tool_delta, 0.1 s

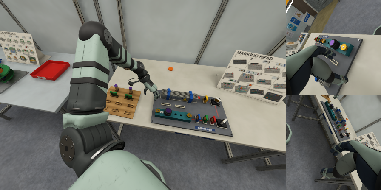R 542 471 -182, 0 100 0, -26 0 97, 51, tips 12 8 104, 20 71 105, 5 71 105, -8 34 56. L 49 535 416, 0 100 0, -85 0 53, 64, tips 13 -1 105, 20 -77 106, 6 -78 105, -8 -34 55. Base. Head 40 52. Camera 654, 0 78 62, 100 0 0

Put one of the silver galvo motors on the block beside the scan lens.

R500500500500500500501t500499500i500500500m500500500r500500500 L495541502500500463500t500500500i500500500m500500500r500500500 B500500500
